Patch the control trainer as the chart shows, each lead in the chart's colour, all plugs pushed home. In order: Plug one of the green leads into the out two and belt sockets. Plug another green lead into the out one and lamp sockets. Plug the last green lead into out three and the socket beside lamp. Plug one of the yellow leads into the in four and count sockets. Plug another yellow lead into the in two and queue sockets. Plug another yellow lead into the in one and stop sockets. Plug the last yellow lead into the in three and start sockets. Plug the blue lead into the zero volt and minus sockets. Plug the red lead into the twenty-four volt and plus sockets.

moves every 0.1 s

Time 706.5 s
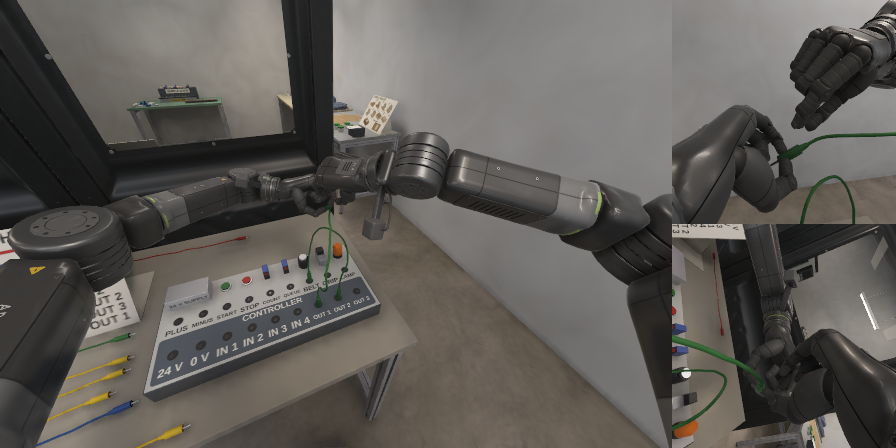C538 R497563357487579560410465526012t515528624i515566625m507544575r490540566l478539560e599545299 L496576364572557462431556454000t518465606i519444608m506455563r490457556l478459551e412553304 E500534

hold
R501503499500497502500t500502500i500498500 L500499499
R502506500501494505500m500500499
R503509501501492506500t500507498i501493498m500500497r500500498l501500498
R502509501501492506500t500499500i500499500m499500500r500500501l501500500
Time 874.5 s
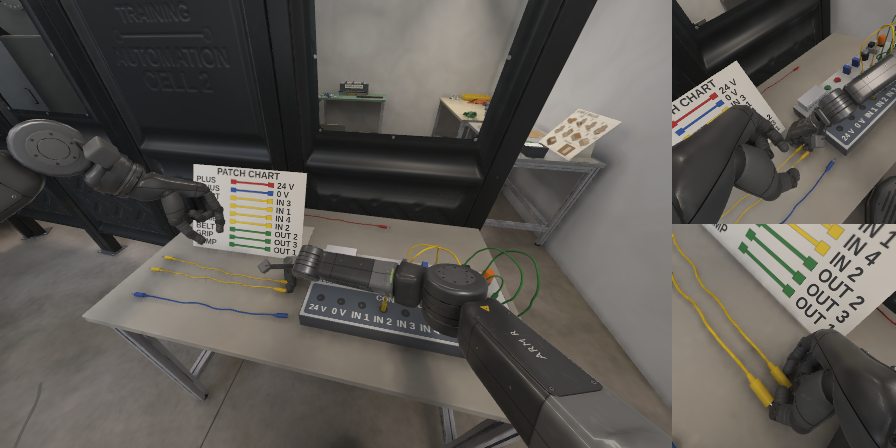C537 R461646362475597492470500596006t517531606i518561608m507543574r490541566l478539560e550584307 L437570335529594481448498414012t515473624i515434625m507457574r490460566l479461559e371555264 E500534

Rt500501500i500495500
Rt500503500i500495500
R501499499t500504500i500495500
R501500499t500500499i500499499
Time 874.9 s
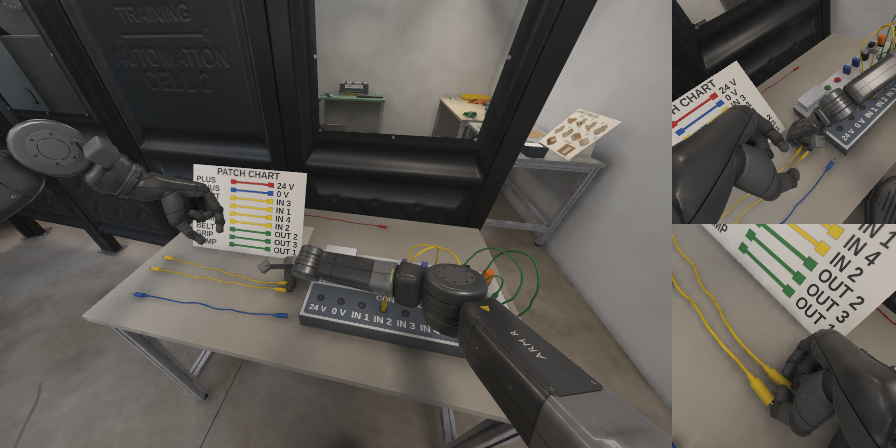C537 R461646362475597492470500596002t517533607i518557609m507543574r490541566l478539560e550584307 L437570335529594481448498414012t515473624i515434625m507457574r490460566l479461559e371555264 E500534

Rt501502498i501497497m500500499r500500499l501500498
Rt501503498i501497497m500500497r500500497l501500497
Rt501504499i501496498
R501500499m500500497r500500497l501500497
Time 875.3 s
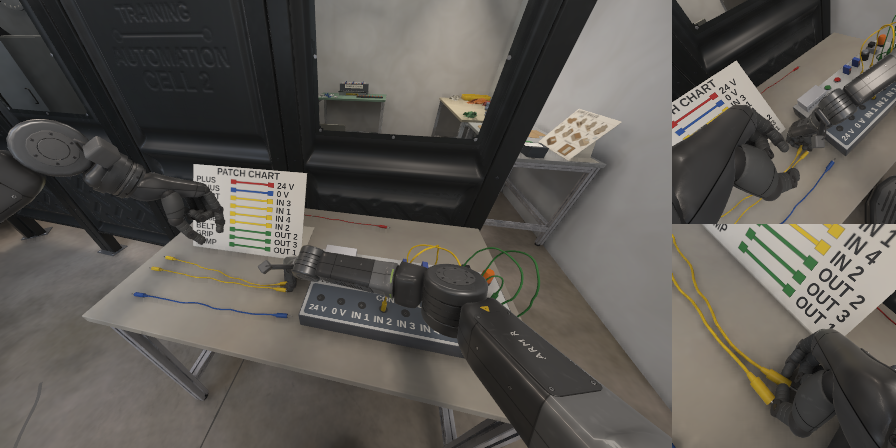C537 R461646362475597492470500596001t517534606i519557607m507543571r490540563l479539557e550584307 L437570335529594481448498414012t515473624i515434625m507457574r490460566l479461559e371555264 E500534

Rm500500497r500500497
Rm500500497l500500498
Rm500500497r500500497l500500498
hold
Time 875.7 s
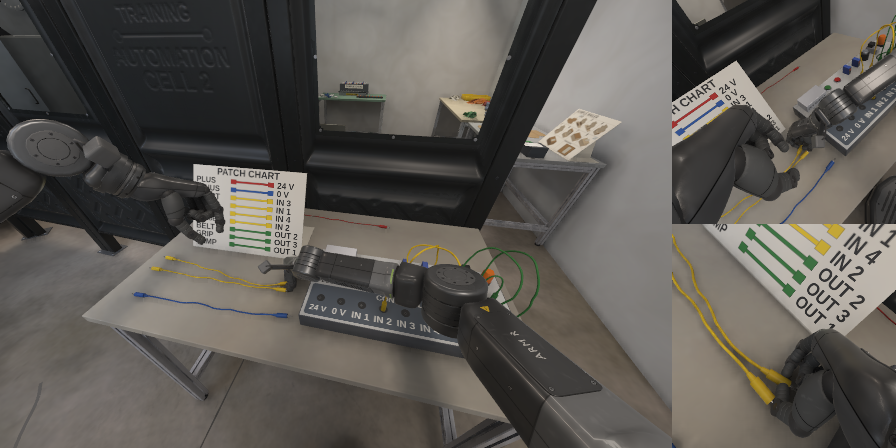C537 R461646362475597492470500596001t518534606i519557608m507543567r490540560l479539554e550584307 L437570335529594481448498414012t515473624i515434625m507457574r490460566l479461559e371555264 E500534

Rm500500497r500501498l500501498
hold
hold
R501497499t501504498i501495498m500501499r500501499l500501499 L501499499501502500500t500503500i500497500
R501494499t501509495i502490495m500501500l500501500 L501499499501503499500
